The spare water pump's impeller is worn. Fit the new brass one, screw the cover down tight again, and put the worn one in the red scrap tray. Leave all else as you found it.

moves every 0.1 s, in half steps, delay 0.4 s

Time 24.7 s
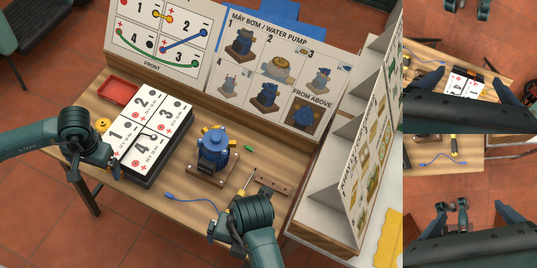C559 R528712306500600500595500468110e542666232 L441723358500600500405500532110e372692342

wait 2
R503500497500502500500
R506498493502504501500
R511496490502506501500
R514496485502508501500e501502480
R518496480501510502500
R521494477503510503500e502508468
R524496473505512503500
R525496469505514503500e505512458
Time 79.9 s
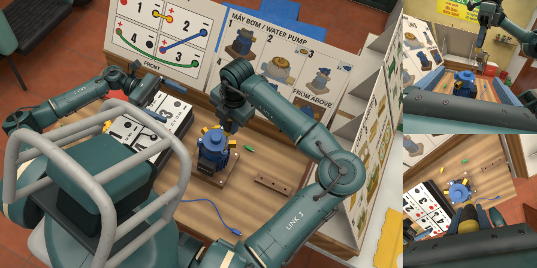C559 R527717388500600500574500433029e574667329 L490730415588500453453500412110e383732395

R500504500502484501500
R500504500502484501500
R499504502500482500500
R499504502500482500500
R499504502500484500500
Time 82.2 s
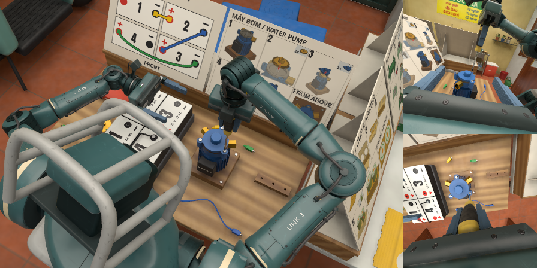C559 R527716388500600501590500457029e574668329 L490730415588500453453500412110e383732395

R499500502500588500500
R498500499500588500500 L500500500
R500498500500588500500
R500500500500588500500e494480492
R499500502500588500500
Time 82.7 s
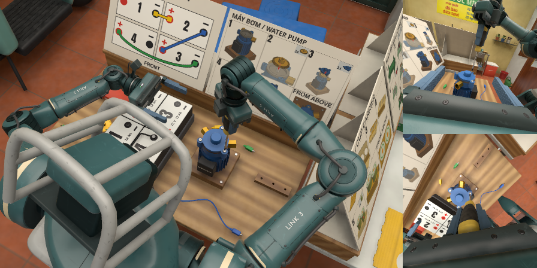C559 R527716388501600500525500403029e573664329 L490730415588500453453500412110e383732394

R501498498502588501500
R501500498502588501500
R500500500500590500500e491478494
R498500499500590500500
R500498500500588500500
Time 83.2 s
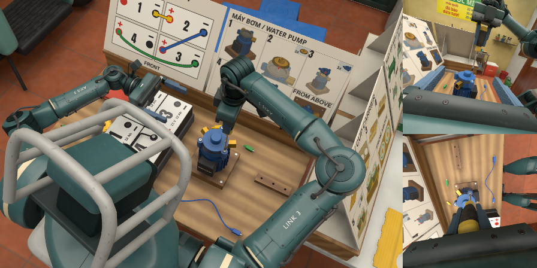C559 R527715388501600500454500411029e571660328 L491730415588500453453500412110e383732395

R500500500500582500500
R500500500500552500500
hold
R500498500500502500500
hold
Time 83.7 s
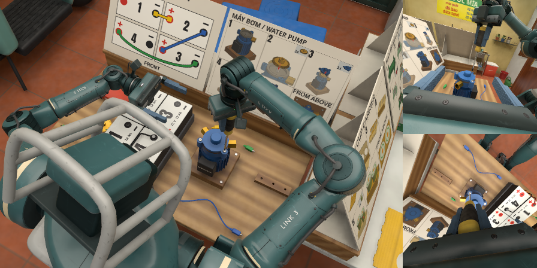C559 R527715388500600500404500472029e569655326 L490730415588500453453500412110e383732395

hold
hold
hold
hold
R498500499
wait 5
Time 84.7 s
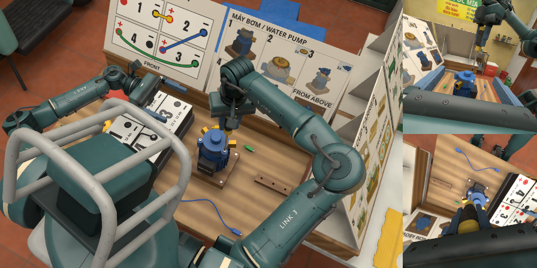C559 R527715388501600500401501487029e569654326 L491730415588500453453500412110e383732394

R500500500500502500500
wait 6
R501498498
hold
hold
hold
hold
hold
R500502500
R500504500
R500506500
R500506500
R500506500
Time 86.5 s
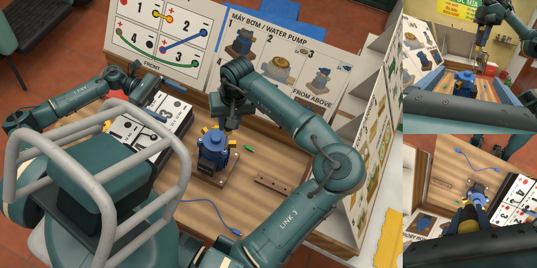C559 R527715387501600500401501488029e569654326 L491730415588500453453500412110e383732394

R500506500
hold
hold
hold
hold
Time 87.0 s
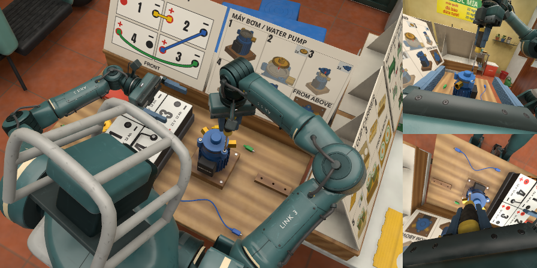C559 R527716388501600500401501488029e569654326 L490730415588500453453500412110e383732395

hold
R500504500
hold
hold
hold
R500506500
hold
hold
R502498501
R500496500
R500494500
R500492500
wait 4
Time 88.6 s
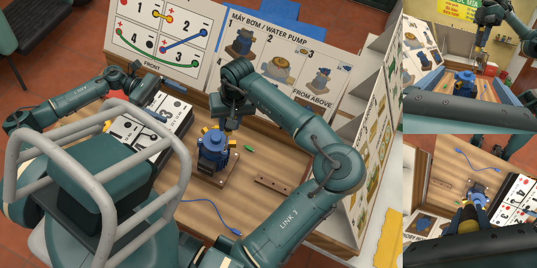C559 R527716388501600500401501488029e569654326 L491730415588500453453500412110e383732395

R500500500500518500500
R500500500500550500500
R498498501500572500500
R500498500500578500500
R500500500500562500500
R500500500500530500500
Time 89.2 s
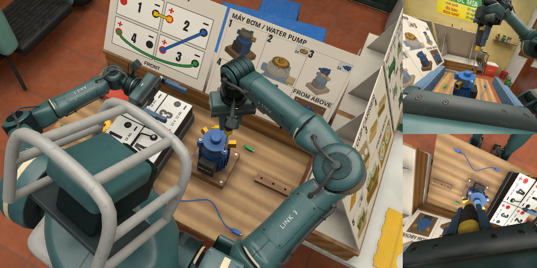C559 R527715388501600500400501493029e569654326 L491730415588500453453500412110e383732395

hold
hold
hold
hold
R500502500
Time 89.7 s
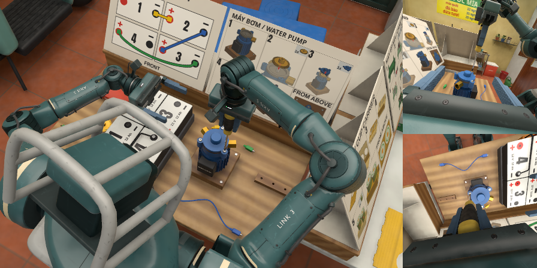C559 R527715388500600500411500545029e567651325 L491730415588500453453500412110e383732394

R500504500
R500506500
R500506500
R500506500
R500504500
R500506500
R500506500
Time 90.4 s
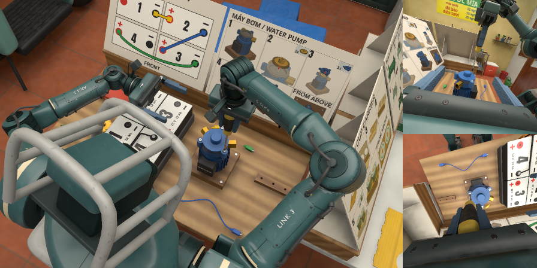C559 R527716388500600500411500545029e567651325 L491730415588500453453500412110e383732394

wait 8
R500504500
hold
hold
hold
hold
hold
hold
R502506501
hold
hold
R500504500
hold
hold
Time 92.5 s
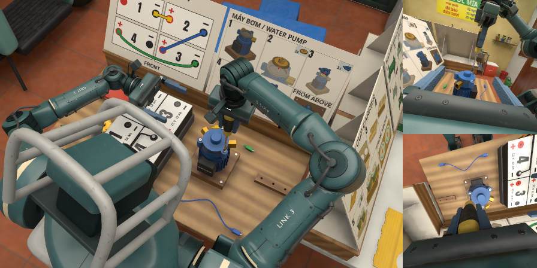C559 R527717388500600500411501545029e567651325 L490730415588500453453500412110e383732394

R500506500
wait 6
R500508500
hold
R500510500500492500500
R504510501499478502500
R504510501499468502500
R500510500500466500500
R498508499501464498500
R500508500500464500500
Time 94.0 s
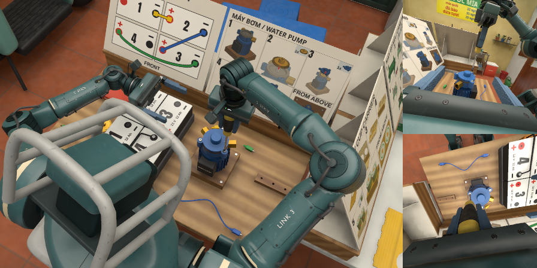C559 R527717388501600500409501542029e567651325 L490730415588500453453500412110e383732394

R500510500500464500500
R500510500500464500500
R500508500500462500500
R504508501499462502500
R504510501499464502500
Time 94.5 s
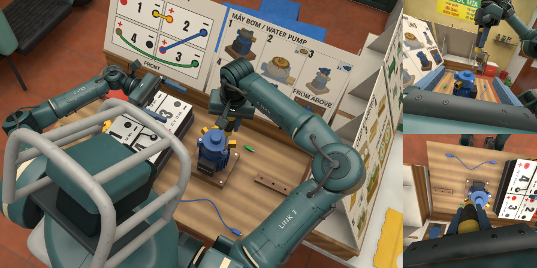C559 R527717388500600500401500511029e569654326 L490730415588500453453500412110e383732394

R500510500500464500500
R498508499501464498500
R502508501500464500500
R500510500500462500500
R500510500500462500500
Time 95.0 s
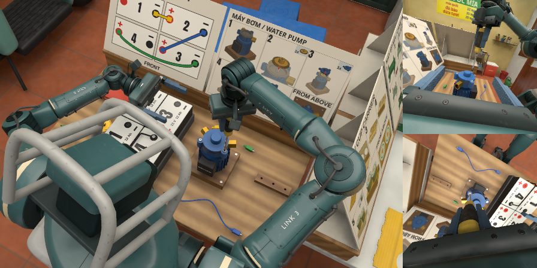C559 R527717388500600500402500478029e570657326 L490730415588500453453500412110e383732394

R502508501500464500500
R500508500500464500500
R502510501500464500500
R502510501500464500500
R500508500500464500500
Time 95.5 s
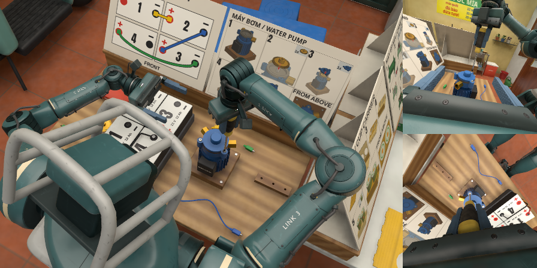C559 R527717388501600500415501447029e571659327 L490730415588500453453500412110e383732395

R500508500500464500500
R501510498500462500500
R501510498500462500500
R499510502498464499500
R499510502498464499500
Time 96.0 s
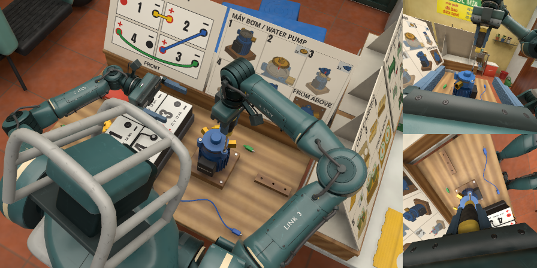C559 R527717388501600500436501423029e572661327 L491730415588500453453500412110e383732394

R499508502498464499500
R500510500500462500500
R500510500500462500500
R500508500500464500500
R504508501499464502500
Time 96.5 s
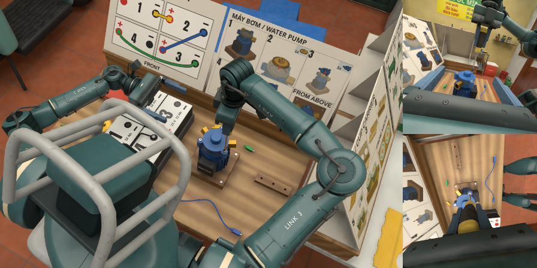C559 R527717388501600500468501405029e573663329 L490730415588500453453500412110e383732394

R504510501499464502500
R500510500500464500500
R498508499501464498500
R500508500500462500500
R500510500500462500500
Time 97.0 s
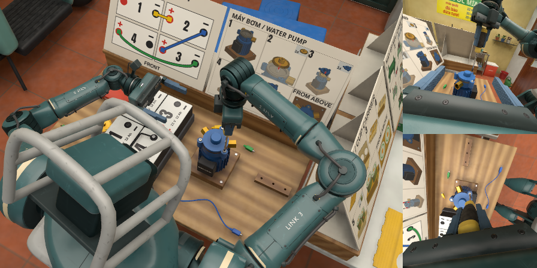C559 R527717388500600500497500400029e573665329 L490730415588500453453500412110e383732394

R500510500500464500500
R500510500500464500500
R501508498500464500500
R501510498500462500500
R501508502498462501500
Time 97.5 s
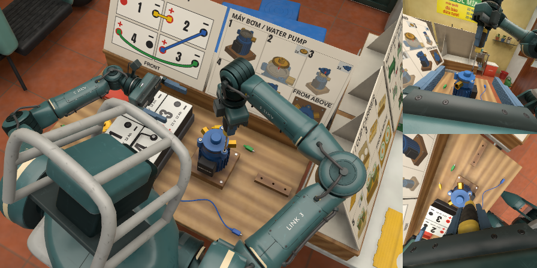C559 R527717387501600501533501405029e574668329 L490730415588500453453500412110e383732395

R503510503498464501500
R500510500500464500500
R500510500500464500500
R500508500500464500500
R501508498500464500500
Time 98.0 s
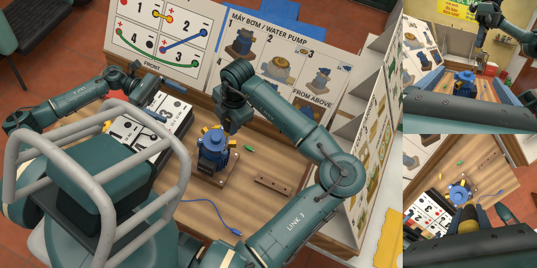C559 R527717388500600501559500419029e575669330 L490730415588500453453500412110e383732394

R500510500500462500500
R499510502498462499500
R499510502498462499500
R501508498500464500500
R501510498500464500500
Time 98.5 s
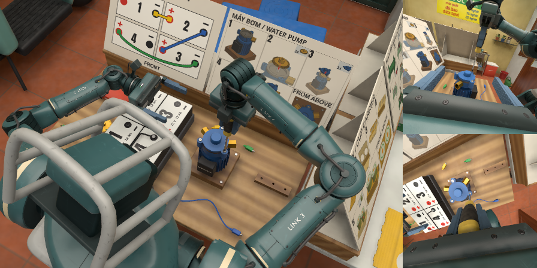C559 R527717387500600502582501442029e575671330 L490730415588500453453500412110e383732394

R501508498500464500500
R499510502498464499500
R499510502498462499500
R501510498500462500500
R501510498500464500500
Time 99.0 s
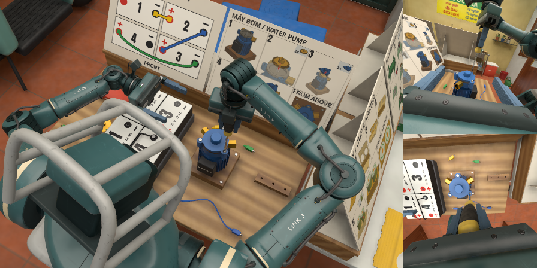C559 R527717387500600501596500472029e575673330 L490730415588500453453500412110e383732394

R502504499499474502500
R500498500498490499500
R500498500498504499500
R500498500498510499500
R502498501
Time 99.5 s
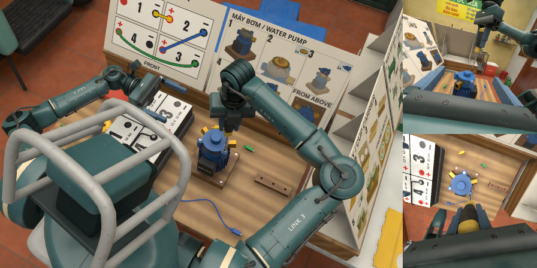C559 R527717387500600502600500504029e576674331 L490730415588500453453500412110e383732394

R501496498500504500500
R501494498
R500494500
R499496502
hold
